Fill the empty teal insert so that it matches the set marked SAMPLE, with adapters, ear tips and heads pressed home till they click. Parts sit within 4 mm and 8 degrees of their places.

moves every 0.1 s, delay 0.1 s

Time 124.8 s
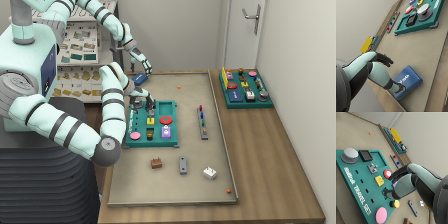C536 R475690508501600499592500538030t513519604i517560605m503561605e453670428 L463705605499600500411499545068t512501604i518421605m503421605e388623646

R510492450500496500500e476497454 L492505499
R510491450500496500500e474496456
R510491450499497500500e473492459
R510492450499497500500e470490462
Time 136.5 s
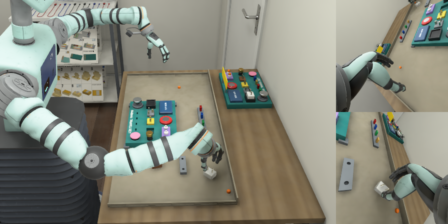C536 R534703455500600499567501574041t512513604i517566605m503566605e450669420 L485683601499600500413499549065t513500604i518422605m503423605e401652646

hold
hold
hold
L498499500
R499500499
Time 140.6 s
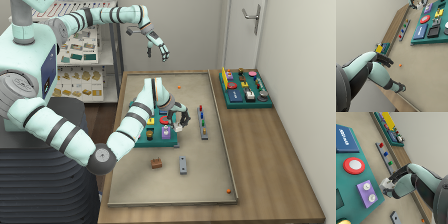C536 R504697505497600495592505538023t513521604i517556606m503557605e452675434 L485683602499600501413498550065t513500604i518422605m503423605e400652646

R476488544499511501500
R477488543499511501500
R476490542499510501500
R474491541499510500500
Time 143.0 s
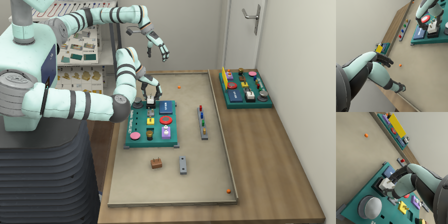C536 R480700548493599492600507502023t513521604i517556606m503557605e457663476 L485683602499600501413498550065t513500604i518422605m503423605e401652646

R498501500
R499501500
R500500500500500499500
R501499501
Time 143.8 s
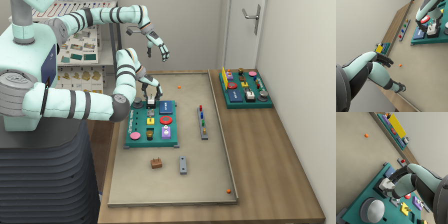C536 R481701549496600493600504501023t513521604i517556606m503557605e457664476 L485683602499600501413499550065t513500604i518422605m503423605e401652646

R497501496504500496500
R497500497503500497500
R498501498502500498500
R499503498
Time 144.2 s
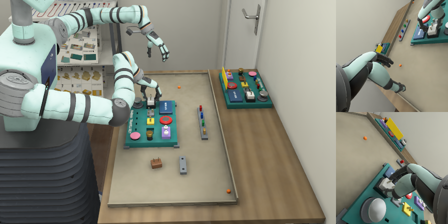C536 R480702548501600498600499501023t513521604i517556606m503556605e457666473 L485683602499600501413499550065t513500604i518422605m503423605e401652646

R499503499
R499504499 L499498499
hold
hold
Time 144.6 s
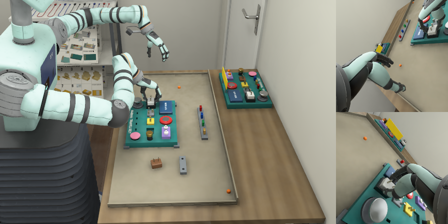C536 R480703548502600499600498501023t513521604i517556606m503556605e457666473 L485683602499600501413499550065t513500604i518422605m503423605e401652646

R499500498
R499498498
R499496498
R499495498
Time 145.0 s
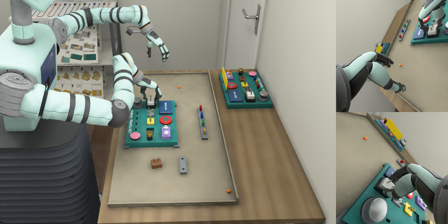C536 R480703548501600499600499501023t513521604i517556606m503556605e457666473 L485683602499600501413498550065t513500604i518422605m503423605e401652646

hold
R498497499t501520494i500486495m501493497
hold
hold
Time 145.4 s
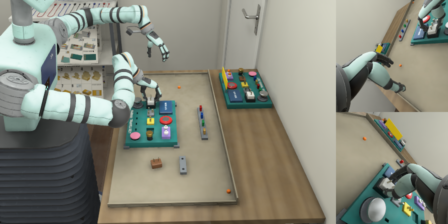C536 R480702548501600499600499501023t513521604i517556606m503556605e457666473 L485683602499600501413499550065t513500604i518422605m503423605e401652646

hold
R499499499t500515496i500490497m500495498
R499500499t500505499i500496499m500498499
R499500499t500499500i500501500m500501500
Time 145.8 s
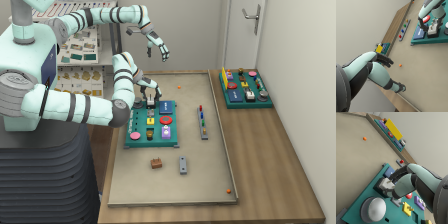C536 R480702548501600499600499501023t512521604i518556605m504557605e457666473 L485683602499600501413498550065t513500604i518422605m503423605e401652646

Rt500499500m500501500
R499497499t500499500i500502500m500502500
R499495498t500498500i500502500m500502500
R499490494t500495500i500507500m500505500
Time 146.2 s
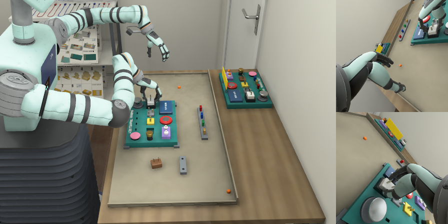C536 R480702548501600499600499501028t512518605i518558606m504559605e457666473 L485683602499600501413499550065t513500604i518422605m503423605e401652646

R499486487500498500500t500494500i500507500m500506500
R500485474500496500500t500496500
R502487461500494500500
R503488453500493501500
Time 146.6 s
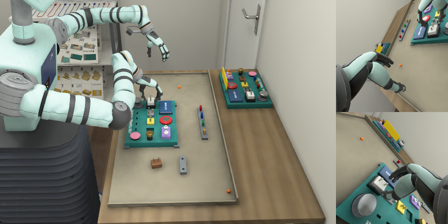C536 R481697540502600499600498505039t512513605i518565606m504564605e460665461 L485683602499600501413499550065t513500604i518422605m503423605e401652646

R503490450500493501500
R503490450499493500500
R503489449499492500500t500501500
R503489448499492501500
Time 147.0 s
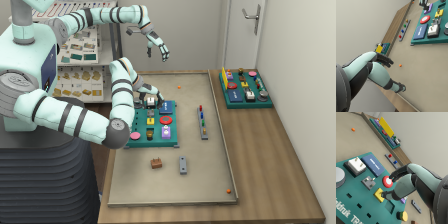C536 R483693519502600499599498517040t512513605i518565606m504565605e458664438 L485683602499600501413499550065t513500604i518422605m503423605e400652646

R503489447499492501500
R504490447499492501500
R504491448500492501500
R504491448500493501500
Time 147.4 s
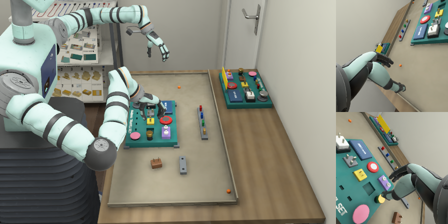C536 R485689496501600499596499529039t512514605i518565606m504565605e449661414 L485683602499600501413499550065t513500604i518422605m503423605e400652646

R504491449499493500500
R504491450500492500500
R504491450500492501500 L499498498
R504491449500493500500e464486469 L499498489500502500500
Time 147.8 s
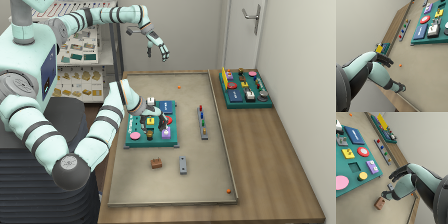C536 R487685474501600499592500540039t512514605i518565606m504565605e434655395 L485683602499600501413499550065t513500604i518422605m503423605e401652646

R505490449500493500500e465485474 L499498478500504500500t500497500i500502500m500503500
R505491451499493500500e468484479 L499501465500506500500t500492500i500508500m500508500
R504492456499493500500 L500504454500507500500t500494500i500502500m500505500
R502496466500495500500 L501506448500508500500t500493500i500504500
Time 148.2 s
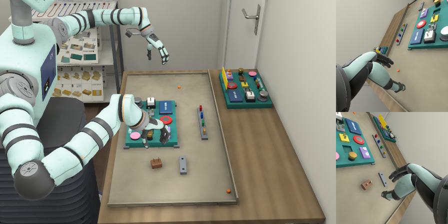C536 R489681452501600499587500550039t512514605i518565606m504565605e419648385 L485683590499600501417498555056t513495605i518427606m503427605e408655643

R500499478500497500500 L501505446500509500500t500499500m500502500
R499499489 L501506447500509499500t500496500i500504500m500505500e534520477
R499499497499499500500 L501506447499509499500t500496500i500504500m500505500e533521474
L499506447499509500500i500504500m500504500e532518472
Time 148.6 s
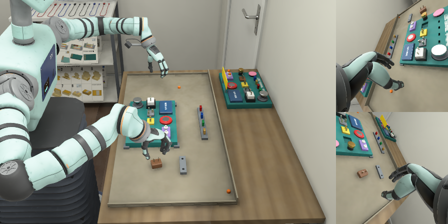C536 R490681444501600499584500554039t512514605i518565606m504565605e415646383 L486687567499600502425498566048t513491605i518430606m503431605e423663633

L498506448499509500500t500494500i500504500e531515470
L498506448499509500500t501485498i500510499m500506499e529514467
R499498500 L499506448499509500500t500498500i500502500m500501500e527514464
L500506448499509499500t500504500i500499500m500499500
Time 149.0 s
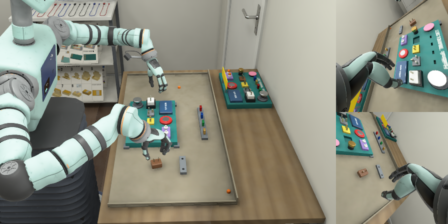C536 R490681444501600499584500554039t512514605i518565606m504565605e415646383 L486690543498600501435498576032t513481604i518437605m503436605e437669619

L500506448499509499500
L500505448499509500500
L500505447499509500500
L500505447499508499500
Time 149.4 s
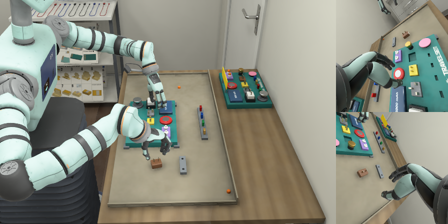C536 R490681444501600499584500554039t512514605i518565606m504565605e415646383 L487693520498600501446498584040t513487604i518434605m503434605e447671601

L500506448499508499500e513507453
L501507448499509499500e510506452
L502507448499509499500e508502451
L502506449499509500500
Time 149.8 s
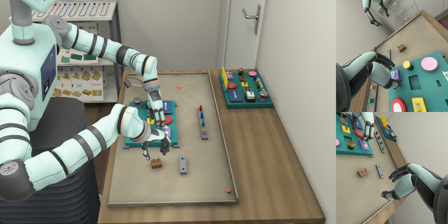C536 R490681444501600499584500554039t512514605i518565606m504565605e415646383 L488697496499600502458498591041t513487604i518434605m503434605e452673580

L501507450499508500500
L501507452499508499500
L501507456499507499500
L500509469499505499500
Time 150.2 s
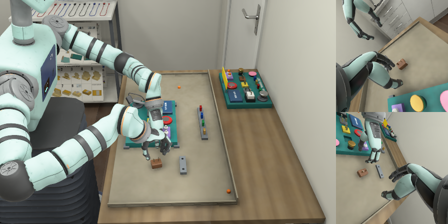C536 R490681443501600499584500554039t512514605i518565606m504565605e415646383 L488700473499600502470497595041t513487604i518434605m503434605e453669559

L499510483
L499506494
L500501500499500500500
L500499501
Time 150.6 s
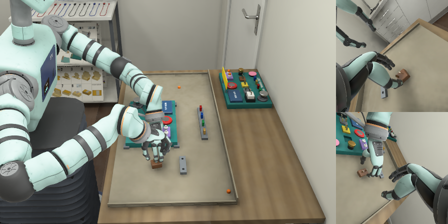C536 R490681444501600499584500554039t512514605i518565606m504565605e415646383 L488704466499600502473498596041t513487604i518434605m503434605e452670554

hold
L499498501
hold
R498498502
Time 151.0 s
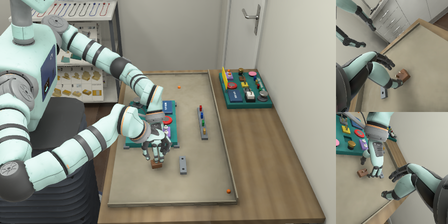C536 R490681443501600499584500554039t512514605i518565606m504565605e415646383 L489704466499600501474498596041t513487604i518434605m503434605e452670554

R498498503
hold
hold
R499499501
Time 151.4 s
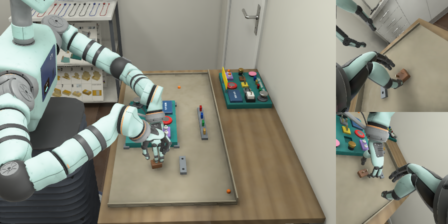C536 R490681444501600499584500554039t512514605i518565606m504565605e415646383 L489704466499600501474498596041t513487604i518434605m503434605e452670554

hold
L498502501
R499498501 L498509500499500499500
L498513499
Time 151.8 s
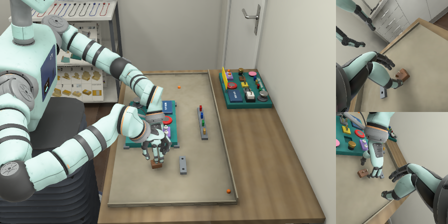C536 R490681444501600499584500554039t512514605i518565606m504565605e415646384 L488706466500600501474499596041t513487604i518434605m503434605e451671554

L498514500
L498511500
L498505500
hold
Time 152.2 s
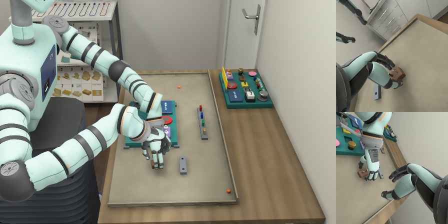C536 R490681444501600499584500554039t512514605i518565606m504565605e415646384 L488712465500600501474499596041t513487604i518434605m503434605e450673553

hold
Lt500495500i500505500m500505500
hold
Lt500495500i500505500m500505500
Lt500496500i500505500m500505500
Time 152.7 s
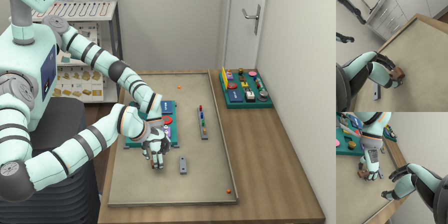C536 R490681444501600499584500554039t512514605i518565606m504565605e415646384 L488712465500600501474499596033t513484604i518438605m503438605e450673553

Lt500496500i500505500m500505500
Lt500496500i500505500m500505500
Lt500499500i500505500m500505500
Lt500497499i500503499m500501499
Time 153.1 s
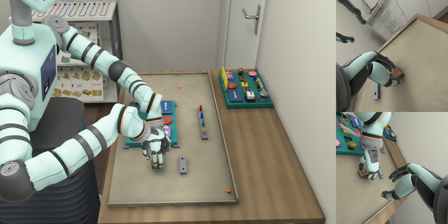C536 R490681444501600499584500554039t512514605i518565606m504565605e415646384 L488712465500600501474499596026t513481605i518443606m503443606e450673553

Lt501489498i500507498m500503499
Lt501480495i499510497m500504498
Lt502479494i499512496m500506498
Lt502479494i499513496m500507498
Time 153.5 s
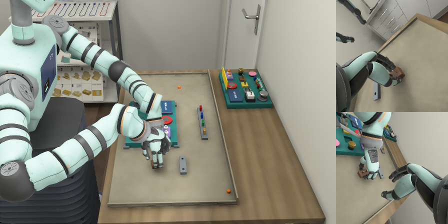C536 R490681444501600499584500554039t512514605i518565606m504565605e415646384 L488712465500600501474499596023t513479604i517444605m503444605e450673553

Li500514496
hold
L499496503500499500500
L498492505501497500500
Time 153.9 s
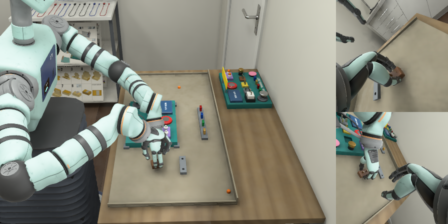C536 R490681444501600499584500554039t512514605i518565606m504565605e415646384 L488711465500600501473499596023t513480604i518445605m503444605e450673554

L497489509501493499500
L497488513501489499500
L497487516501486499500
L496486519501483499500
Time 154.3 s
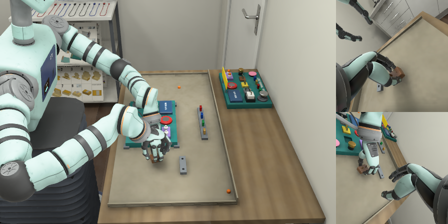C536 R490681444501600499584500554039t512514605i518565606m504565605e415646384 L487707470501600502458498591023t513480604i518445605m503444605e451673559

L495485520501482498500
L495485520501482498500
L495486520501481498500
L496486521501481498500
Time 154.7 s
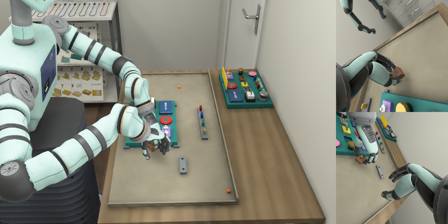C536 R490681444501600499584500554039t512514605i518565606m504565605e415646384 L486701479503600504434499575023t513480604i518445605m503444605e451674566

L496485521501482498500e506490511
L496485520501482498500e508487510
L497486520501482498500
L496485519501481498500
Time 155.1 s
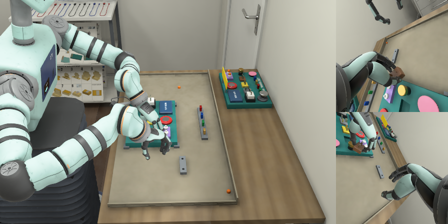C536 R490681444501600499584500554039t512514605i518565606m504565605e415646383 L485695488505600505416501554023t513480604i518445605m503444605e453671571

L496485519501481498500
L496486519501482498500
L496486519501482498500
L496486519501482498500
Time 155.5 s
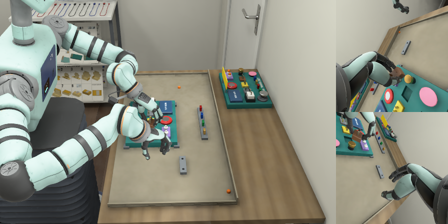C536 R490681444501600499584500554039t512514605i518565606m504565605e415646383 L484689496507600507404504529023t513480604i518445605m503444605e454671571

L496488519501482498500
L496491518501483498500e504491501
L496497516501486498500e506486504
L498504513501489498500e505488506
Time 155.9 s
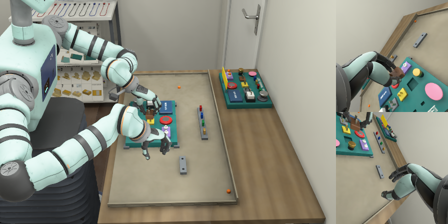C536 R490681444501600499584500554039t512514605i518565606m504565605e415646384 L483686504508599509400508504023t513480604i518445605m503444605e455668573

L498512509501492499500e502494505
L497519505e500498505
L497523502e498504504
L498523501500500500500e496511503
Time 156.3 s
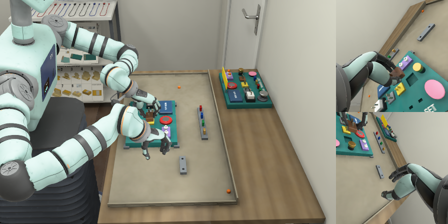C536 R490681444501600499584500554039t512514605i518565606m504565605e415646384 L482695506509599511400509497023t513480604i518445605m503444605e455667575

L499522501e495513502
L499520500
L499514500
hold
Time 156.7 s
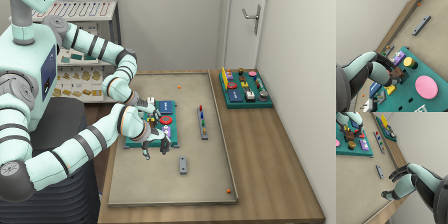C536 R490681444501600499584500554039t512514605i518565606m504565605e415646383 L482704506509599511400509497023t513480604i518445605m503444605e453671575

hold
hold
L498500501499500499500
L498501501499499498500
L498501501
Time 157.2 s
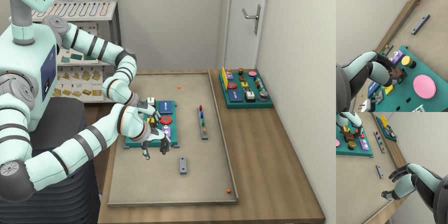C536 R490681444501600499584500554039t512514605i518565606m504565605e415646384 L482705506509599510401510497023t513480604i518445605m503444605e453672576

L498501500
L497500499
L497500499
L497500499
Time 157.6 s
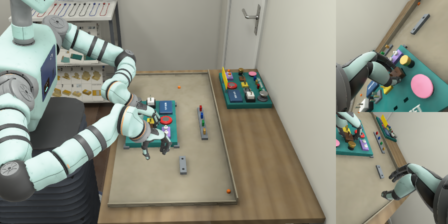C536 R490681444501600499584500554039t512514605i518565606m504565605e415646384 L481706505510599510401511496023t513480604i518445605m503444605e453673575

L497500500498500501500
L499500501495500504500
L500502503494500506500i499514495m501508497
L500502504494500506500
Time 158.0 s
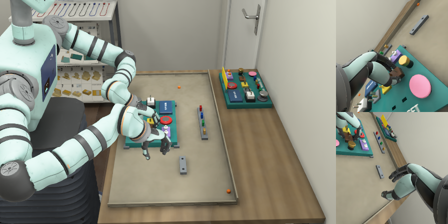C536 R490681444501600499584500554039t512514605i518565606m504565605e415646384 L482706505506600506400507496023t513479604i518444606m503444605e452673577

L501501503494500505500
L501501502
L500500502
L500499502
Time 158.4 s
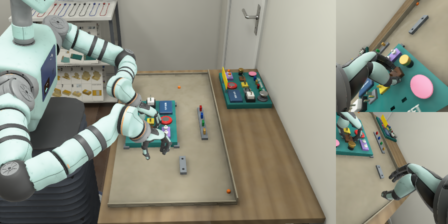C536 R490681444501600499584500554039t512514605i518565606m504565605e415646383 L482708506501600499400501496023t513479604i518445605m504444605e452674580

hold
hold
hold
L499499501t501489498i499507499m500504499
L499500501t499500500i500501500m500501500
